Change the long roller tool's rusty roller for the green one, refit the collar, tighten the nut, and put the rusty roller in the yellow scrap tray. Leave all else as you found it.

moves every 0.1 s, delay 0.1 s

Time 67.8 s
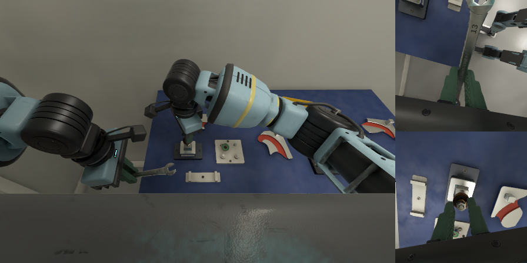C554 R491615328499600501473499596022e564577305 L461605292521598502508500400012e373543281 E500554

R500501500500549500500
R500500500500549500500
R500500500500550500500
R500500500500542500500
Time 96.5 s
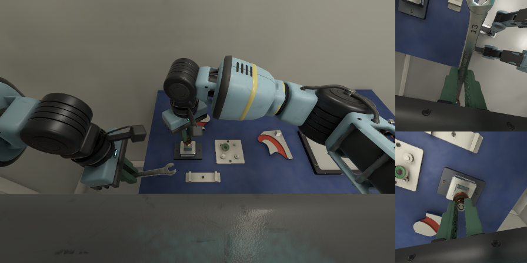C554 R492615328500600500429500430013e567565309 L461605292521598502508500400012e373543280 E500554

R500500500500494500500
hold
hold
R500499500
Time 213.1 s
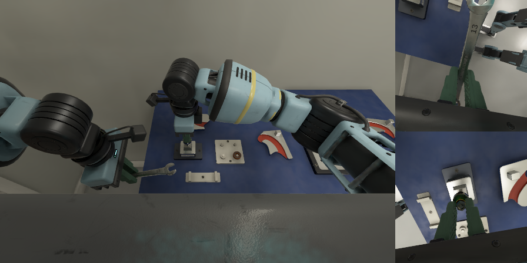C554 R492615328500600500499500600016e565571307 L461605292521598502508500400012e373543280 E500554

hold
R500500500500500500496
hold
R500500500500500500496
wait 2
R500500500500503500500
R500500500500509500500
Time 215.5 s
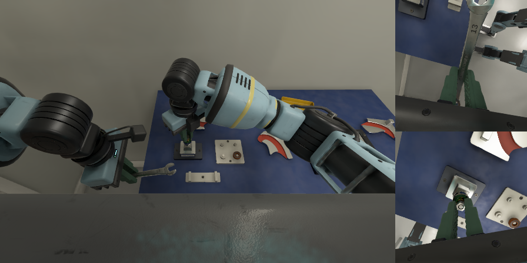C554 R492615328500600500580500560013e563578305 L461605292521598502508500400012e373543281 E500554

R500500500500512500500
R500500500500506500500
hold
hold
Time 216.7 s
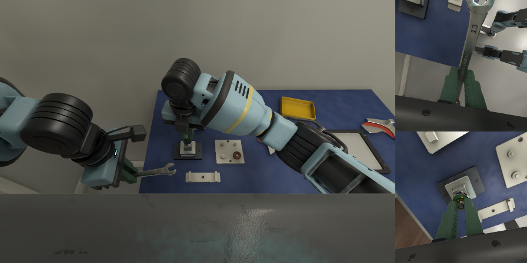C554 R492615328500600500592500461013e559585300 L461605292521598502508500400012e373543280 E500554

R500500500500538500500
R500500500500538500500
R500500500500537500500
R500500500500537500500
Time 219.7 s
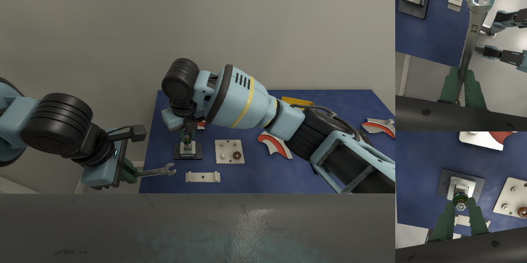C554 R492615328501600500579500562022e563576305 L461605292521598502508500400012e373543281 E500554

R500500501500450500500
R500500500500450500500
R500500500500450500500
R500500500499451500500
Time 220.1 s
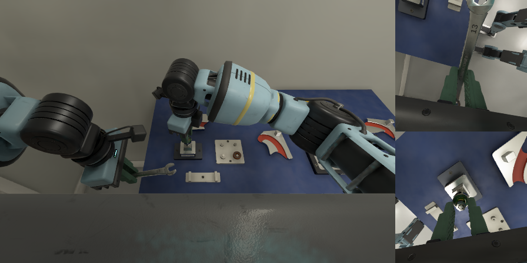C554 R492615328501600500506500600022e565572307 L461605292521598502508500400012e373543280 E500554

R500500500499464500500
R501500500500483500500
hold
hold
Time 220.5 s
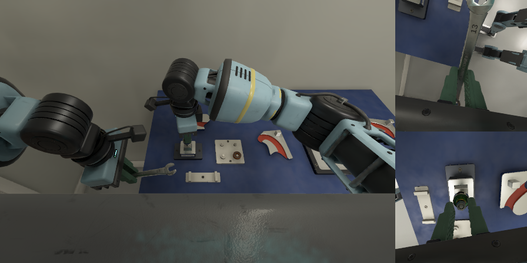C554 R492615328501600500482500598022e565570308 L461605292521598502508500400012e373543280 E500554

hold
R500500500500501500494
hold
R500500500500500500494
hold
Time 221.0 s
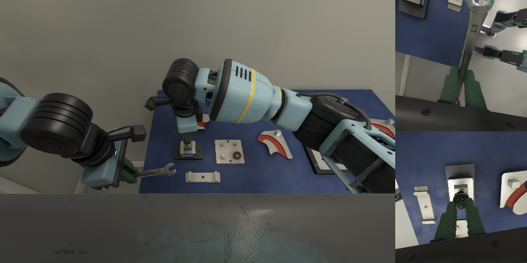C554 R492615328500600500482500598013e565570308 L461605292521598502508500400012e373543280 E500554

R500500500500500500496
hold
R500500500500500500496
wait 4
R500500500500504500500
R500500500500518500500
R500500500500532500500
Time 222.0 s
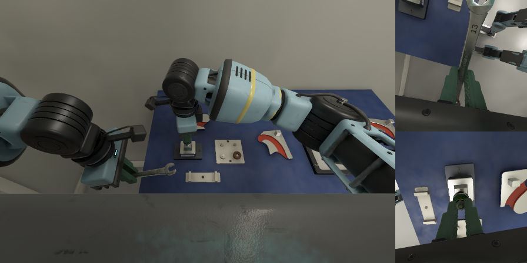C554 R492615328501600500494500600013e565571307 L461605292521598502508500400012e373543280 E500554

R500500500500539500500
R499500500500540500500
R499500500501539500500
R500500500501539500500
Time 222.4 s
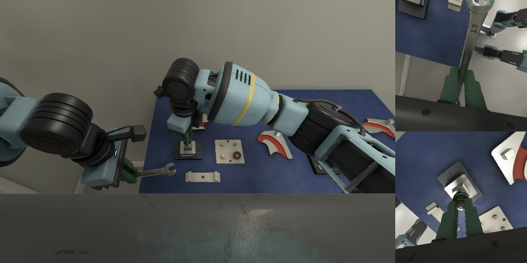C554 R492615328500600500557500582013e564575306 L461605292521598502508500400012e373543280 E500554

R500500500500540500500
R500500500500540500500
R500500500500539500500
R500500500500539500500
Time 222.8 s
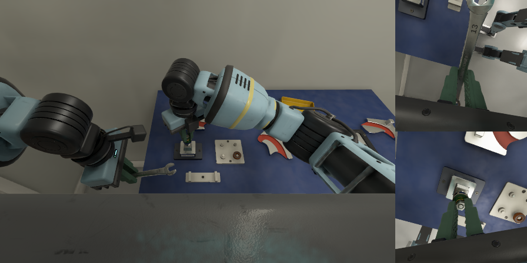C554 R492615328500600499593500536013e562579304 L461605292521598502508500400012e373543280 E500554

R500500500500540500500
R499500500501540500500
R500500500501540500500
R500500500500539500500
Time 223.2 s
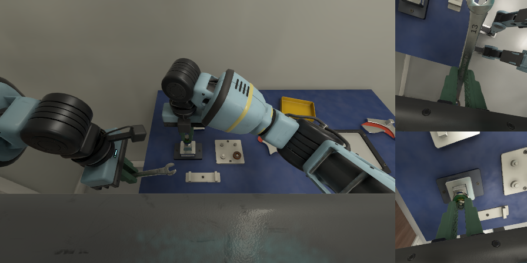C554 R492615328500600500599500484013e560584301 L461605292521598502508500400012e373543280 E500554

R500500500500539500500
R500500500500540500500
R500500500500540500500
R500500500500539500500
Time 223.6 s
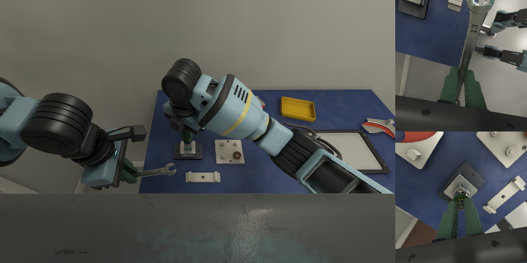C554 R492615328500600500567500426013e557589298 L461605292521598502508500400012e373543280 E500554

R500500500501539500500
R500500500501540500500
R500500500500536500500
R500500500500521500500
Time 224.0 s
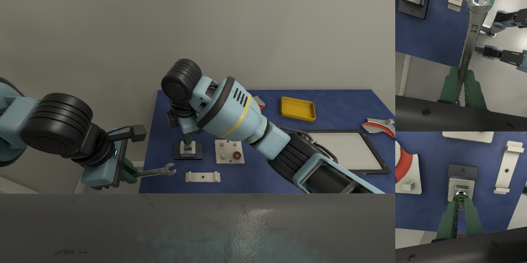C554 R492615328500600500524500403013e556590297 L461605292521598502508500400012e373543280 E500554

hold
R500500500500501500500
hold
hold
R500500500500500500515
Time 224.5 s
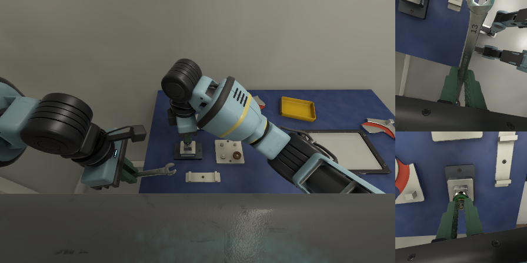C554 R492615328500600500517500402013e556590297 L461605292521598502508500400012e373543281 E500554

R500500500500500500509
hold
hold
hold
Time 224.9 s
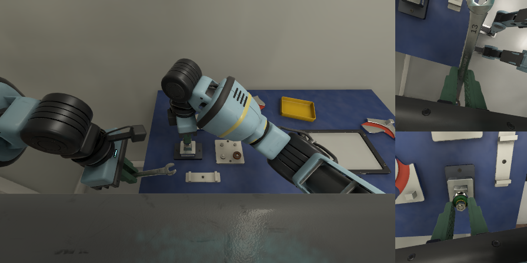C554 R492615328500600500517500402022e556590297 L461605292521598502508500400012e373543280 E500554

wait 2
R500500500500495500500
R500500500500477500500
R501500500500460500500
R501500500500452500500
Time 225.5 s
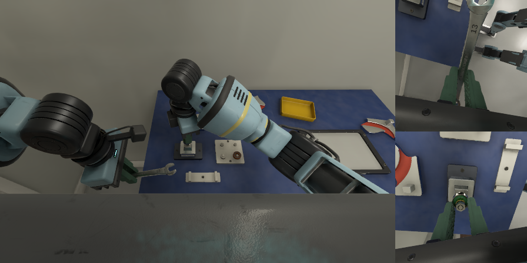C554 R492615328500600500555500417022e558588299 L461605292521598502508500400012e373543281 E500554

R500500500500450500500
R499499501499450500500
R500500500499451500500
R501500500500451500500
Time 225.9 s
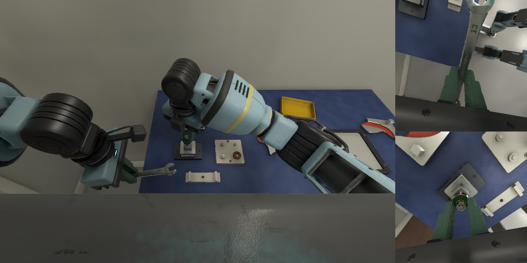C554 R492615328500600500597500477022e560582302 L461605292521598502508500400012e373543280 E500554

R500500500500450500500
R500499500500450500500
R500500500499451500500
R500500500499451500500
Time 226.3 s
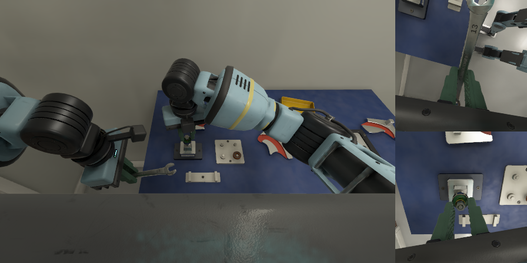C554 R492615328500600500587500549022e563578305 L461605292521598502508500400012e373543280 E500554

R500500500500450500500
R500500500500450500500
R500500500500451500500
R500500501500451500500
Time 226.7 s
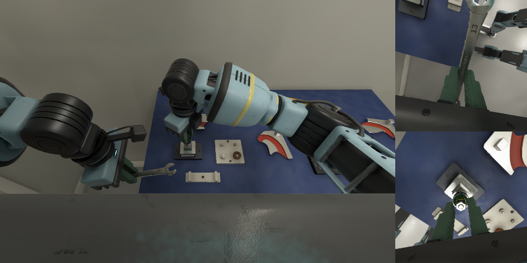C554 R492615328501600500539500592022e564573306 L461605292521598502508500400012e373543280 E500554

R500500500500450500500
R501499500500458500500
R501500500499477500500
R500500500
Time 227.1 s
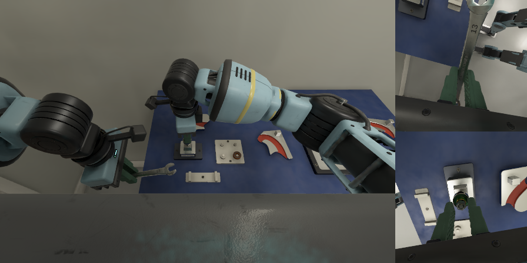C554 R492615328501600500483500599022e565570307 L461605292521598502508500400012e373543280 E500554

hold
hold
hold
R500500500501500500494
hold
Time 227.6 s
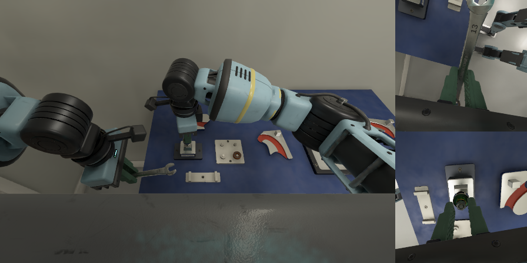C554 R492615328501600500482500598022e565570307 L461605292521598502508500400012e373543281 E500554

hold
R500500500500500500494
hold
R500500500500500500496
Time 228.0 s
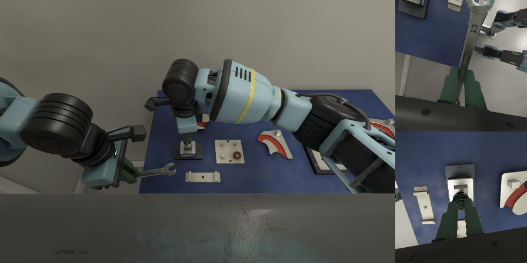C554 R492615328501600500482500598013e565570307 L461605292521598502508500400012e373543280 E500554

hold
R500500500500500500496
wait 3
R500500500500506500500
R500500500500522500500
R500500500500535500500
R500500500500539500500
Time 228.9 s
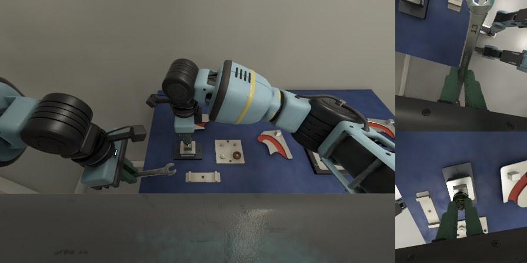C554 R492615328501600500512500599013e565572307 L461605292521598502508500400012e373543281 E500554

R500500500500539500500
R500500500500539500500
R500500500500540500500
R500500501500540500500
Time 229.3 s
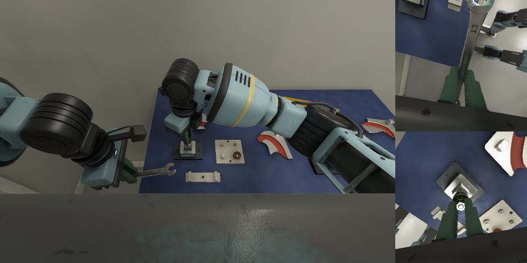C554 R492615328501600499571500570013e563576305 L461605292521598502508500400012e373543280 E500554

R500500500501539500500
R500500500501539500500
R500500500500540500500
R500500500500540500500
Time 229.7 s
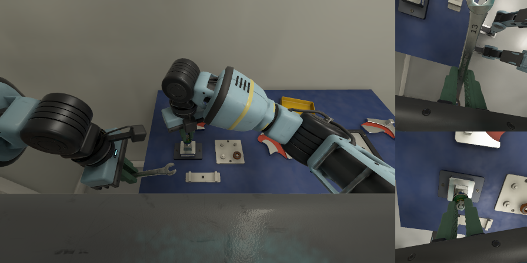C554 R492615328500600500597500526013e561581303 L461605292521598502508500400012e373543280 E500554

R500500500500539500500
R500500500500539500500
R500500500501540500500
R500500500501540500500
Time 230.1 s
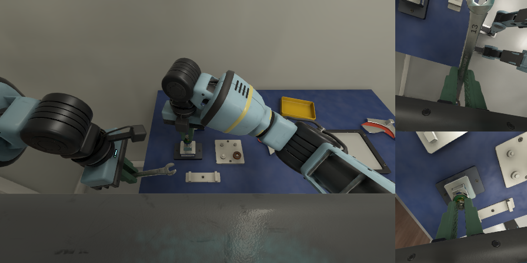C554 R492615328500600500594500467013e559586300 L461605292521598502508500400012e373543280 E500554

R500500500500539500500
R500500500500539501500
R500500500500540500500
R500500500500540500500
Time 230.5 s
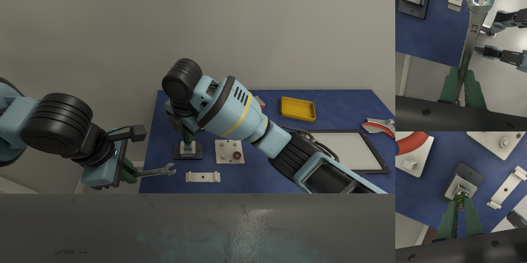C554 R492615328500600500553500415013e556590297 L461605292521598502508500400012e373543280 E500554

R500500500500539500500
R500500500501533500500
R500500500501518500500
hold
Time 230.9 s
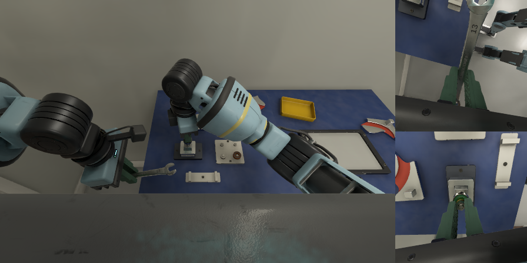C554 R492615328500600500518500402013e556590297 L461605292521598502508500400012e373543280 E500554

R501500500500501500500
hold
hold
R500500500500500500514
R500500500500500500509
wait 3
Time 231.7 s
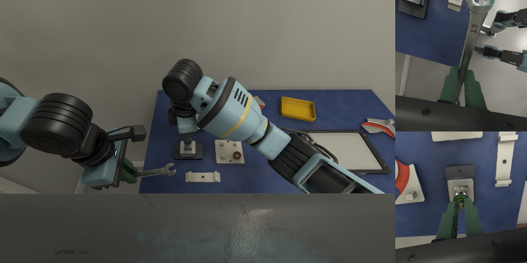C554 R492615328499600500517500401013e556590297 L461605292521598502508500400012e373543281 E500554

hold
hold
hold
R500500500500492500500
R500500500500473500500
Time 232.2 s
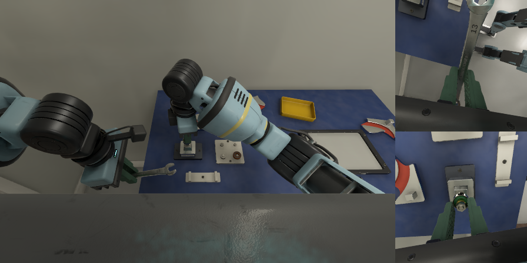C554 R492616328500600500521500402022e556590297 L461605292521598502508500400012e373543280 E500554

R500500500500457500500
R500499500500451500500
R500500500500451500500
R500500500499451500500
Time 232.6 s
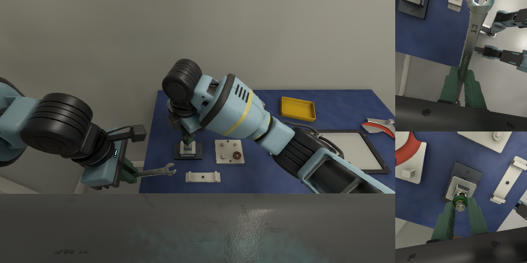C554 R492615328500600500579500438022e560585301 L461605292521598502508500400012e373543280 E500554

R500500500499450500500
R500500500500450500500
R500500500500451500500
R500499500499451500500
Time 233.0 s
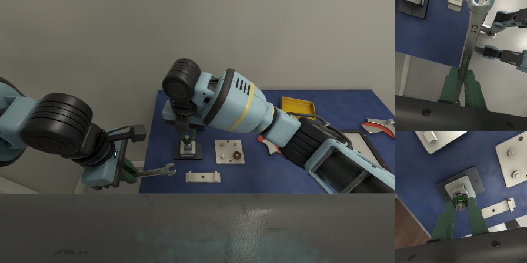C554 R492616328500600500600500499022e562580303 L461605292521598502508500400012e373543280 E500554

R501500500499450500500
R501500500500450500500
R500500500500451500500
R500499501500451500500
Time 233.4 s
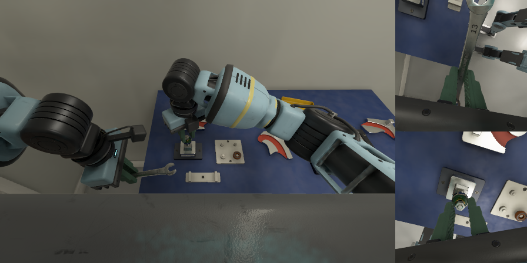C554 R492615328501600500568500574022e564575306 L461605292521598502508500400012e373543280 E500554

R500500500500450500500
R500500500500450500500
R500500499499450500500
R500499500500462500500
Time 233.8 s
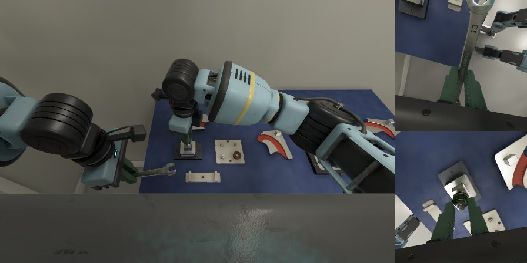C554 R492615328501600500509500600022e565571307 L461605292521598502508500400012e373543280 E500554

R500500500500482500500
R500500501
hold
R500500500500500500500
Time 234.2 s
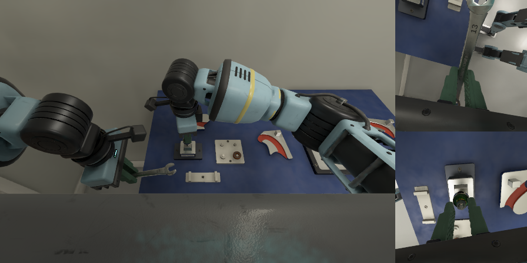C554 R492615328501600500483500599022e565570308 L461605292521598502508500400012e373543281 E500554

hold
hold
R500500500500500500494
hold
R500500500500500500494
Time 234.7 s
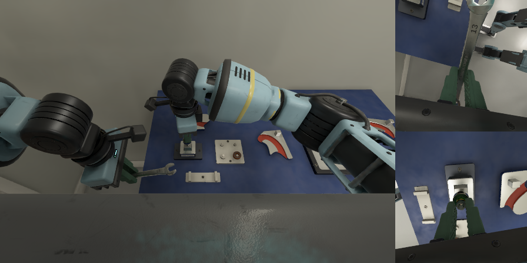C554 R492615328501600500483500598016e565570307 L461605292521598502508500400012e373543281 E500554

hold
R500500500500500500496
hold
R500500500500500500496
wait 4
R500500500500509500500
R500500500500525500500
